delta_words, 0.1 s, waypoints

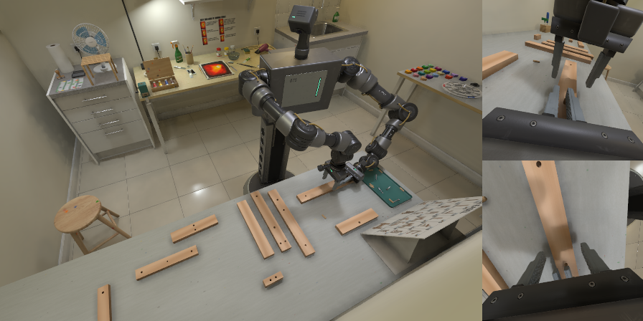R 447 921 705, 0 100 0, -39 0 92, 68. L 500 931 714, -85 24 -46, -48 0 88, 14. Base. Camera 975, -1 73 69, 100 2 0

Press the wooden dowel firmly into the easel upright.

R right 1 near 1 tipaway 0 L up 12 away 1 tipaway 0 open 1 B500500500
